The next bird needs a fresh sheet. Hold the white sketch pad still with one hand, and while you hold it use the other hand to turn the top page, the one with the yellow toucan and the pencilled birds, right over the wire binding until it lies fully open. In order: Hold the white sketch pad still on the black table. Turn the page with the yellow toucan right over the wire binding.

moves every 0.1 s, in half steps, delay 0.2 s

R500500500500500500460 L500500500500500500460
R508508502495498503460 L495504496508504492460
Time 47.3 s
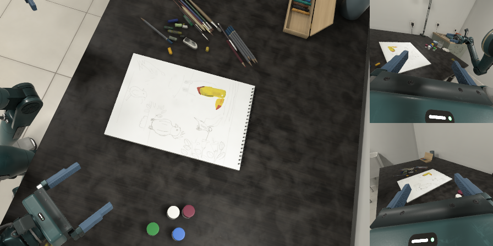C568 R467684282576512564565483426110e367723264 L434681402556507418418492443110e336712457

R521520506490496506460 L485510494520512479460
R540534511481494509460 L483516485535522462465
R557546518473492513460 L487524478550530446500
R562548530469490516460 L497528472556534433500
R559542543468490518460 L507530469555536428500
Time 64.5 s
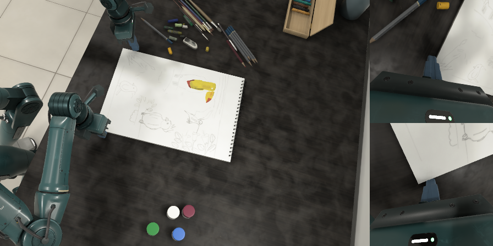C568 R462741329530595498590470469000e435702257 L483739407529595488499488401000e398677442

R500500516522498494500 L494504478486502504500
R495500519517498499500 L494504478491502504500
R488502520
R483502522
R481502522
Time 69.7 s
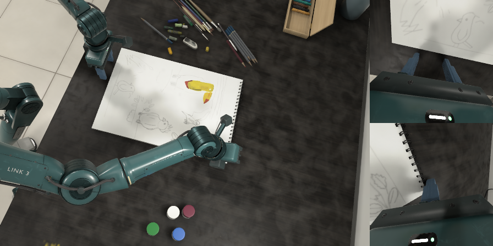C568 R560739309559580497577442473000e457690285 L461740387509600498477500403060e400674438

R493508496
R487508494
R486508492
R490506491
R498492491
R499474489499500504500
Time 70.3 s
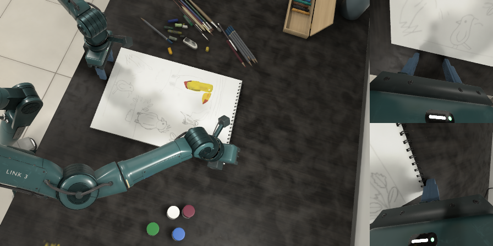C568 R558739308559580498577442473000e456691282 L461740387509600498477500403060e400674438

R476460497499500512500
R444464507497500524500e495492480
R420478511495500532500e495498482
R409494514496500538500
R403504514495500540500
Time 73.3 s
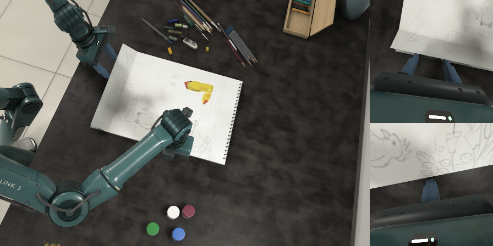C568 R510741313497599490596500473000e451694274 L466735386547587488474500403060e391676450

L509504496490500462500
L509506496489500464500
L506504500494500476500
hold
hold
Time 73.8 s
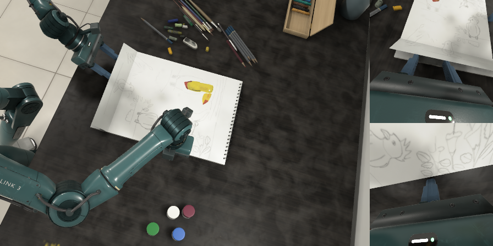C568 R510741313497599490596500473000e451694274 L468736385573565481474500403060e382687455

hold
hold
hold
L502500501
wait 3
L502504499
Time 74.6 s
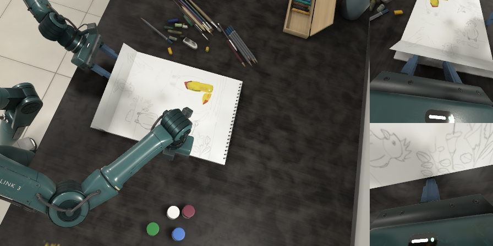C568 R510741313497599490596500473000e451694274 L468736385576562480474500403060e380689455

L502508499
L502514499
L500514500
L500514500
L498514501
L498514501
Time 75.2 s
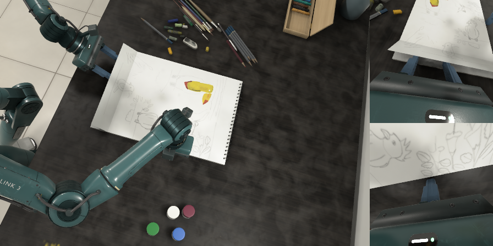C568 R510741313497599490596500473000e451694274 L469737385577561480474501403060e381690454

hold
hold
R504502507 L498516501
R506502514 L498518501
R508502517
R505500512
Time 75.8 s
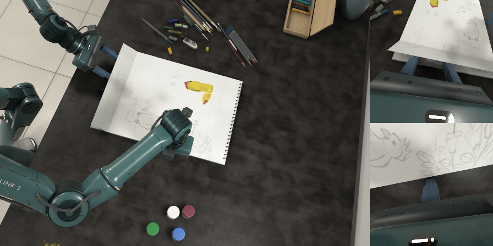C568 R510741313497599489596500473000e451694274 L469737385577560480474501403060e380690454

R504496507
R503492505502500501500
R503486505509500498500
R503484505518500497500
R505486505527500493500
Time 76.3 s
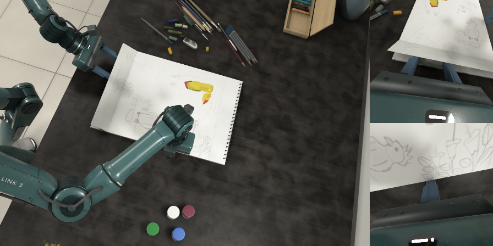C568 R511740315497599489596500473000e452694276 L469737385577560480474501403060e380691454

R505490505534500489500
R505494505539500488500
R503496505538500490500
R503496505538500490500 L497520503
R503498505538502490500
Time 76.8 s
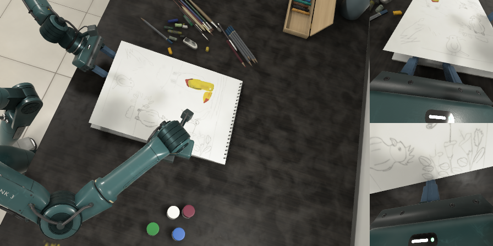C568 R511738315504599514596500473000e447695267 L469737385577560480474501403060e380691454

R503500505538502490500
R503500505536502489500
R503496503536500489500
R504494501536500489500
R506492502536500491500
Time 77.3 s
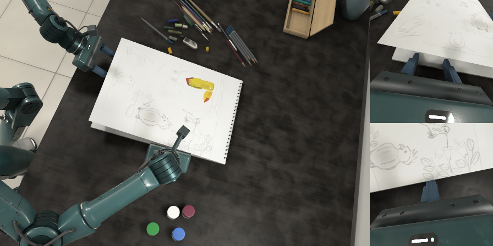C568 R512737317513587547596500473000e438698257 L469737385577560480474501403060e380691454

R505488504536502491500
R507482504538502490500
R509478505536500491500
R510476507529500492500
R512476510522500494500
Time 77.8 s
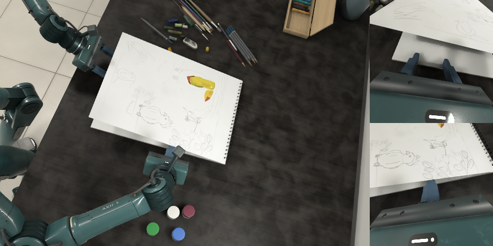C568 R512734318520565573596500473000e430704254 L469737385577560480474501403060e380691454

R509484507514500496500
hold
hold
hold
hold
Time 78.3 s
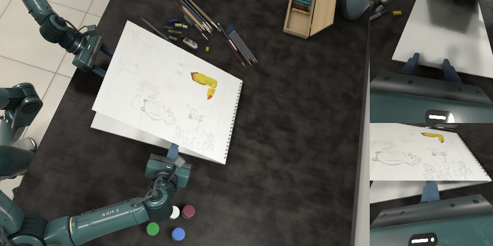C568 R514729319523550584596500474000e428707256 L469737385577560480474501403060e380691454

hold
R502504501
hold
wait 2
R512486501
R525472501500502500500e520494510
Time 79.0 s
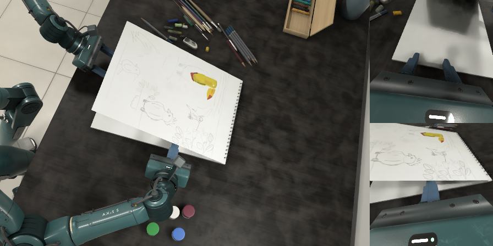C568 R514730319523550583596500474000e429707256 L469737385577560480474501403060e380691454

R540460497499508498500
R554458494495514495500
R572456487493520490500
R586460482491524487500
R598472477492528485500
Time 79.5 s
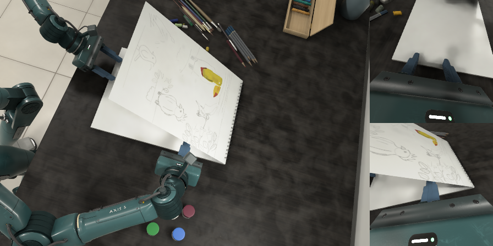C568 R524721318530551581594497467000e433704258 L469737385577560480474501403060e380691454

R600488478490530483500
R581506483492526485500
R563516489493522488500
R552522494494518490500
R552522492493520490500
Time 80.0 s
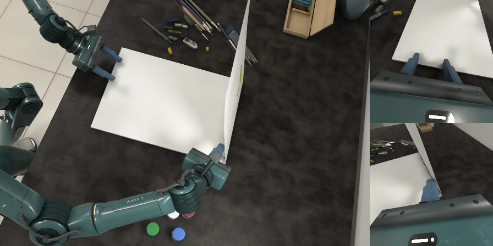C568 R547716313554551567583481447000e443699264 L469737385578560480474501403060e380691454

R561526488491524487500
R569530482490528485500
R560532486493520488500
R544530490
R524522494
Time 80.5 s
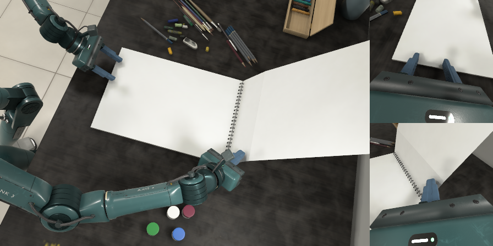C568 R562722310572548551568468434000e447699272 L469737385577560480474501403060e380691454

hold
hold
hold
R491488493496502505540 L491502504499498510540
R481470486493502509540 L481480507501498517540
R467450476489504511540e483492450 L471448508504500522540
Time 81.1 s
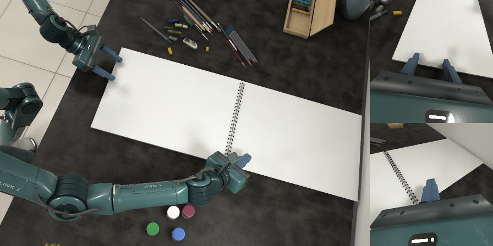C568 R566725309573547549566467433000e451698278 L469737385578560480474501403060e380691454

R454438471485506517540e482484445 L464424509506502524538
R448436465483508518540 L460418510507502527500
R449444465483508518540 L457426511507502527500
R458460472485506517540 L464442509506502522500
R469472479488504513540 L473460507504500516500
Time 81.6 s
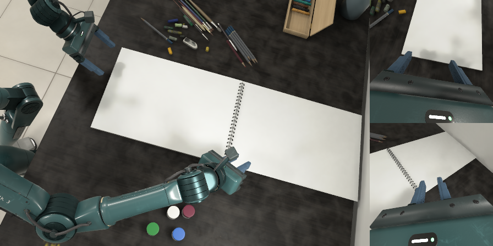C568 R557712302570560539566467433034e447694265 L462724387565574483475500403099e383675458

R483486487494502507540 L487480503502500509500
R495496495497502503540 L494494500
R500502500499500502540
hold
hold
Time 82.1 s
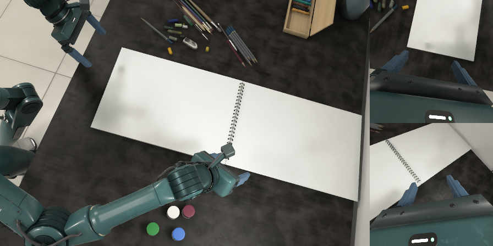C568 R550706297565569531566467433079e445690258 L456714388556582485474500403110e384666460

hold
hold
hold
hold
hold
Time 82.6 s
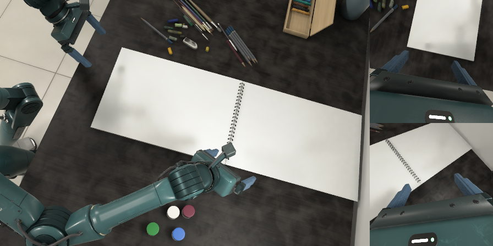C568 R550706297565569531566467433110e446690259 L456714388556582485474500403110e384666460

hold
hold
hold
hold
hold
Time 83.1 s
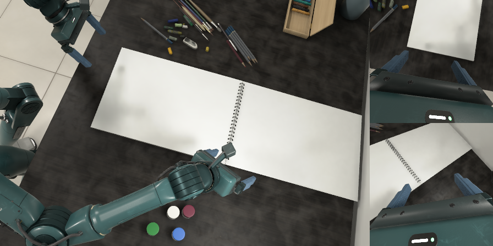C568 R550706297565569531566467433110e446690259 L456714388556582485474500403110e384666460

hold
hold
hold
hold
hold
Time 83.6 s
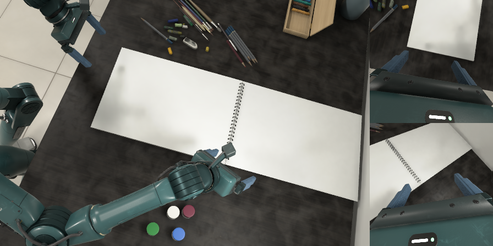C568 R550706297565569531566467433110e446690259 L456714388556582485474500403110e384666460

done
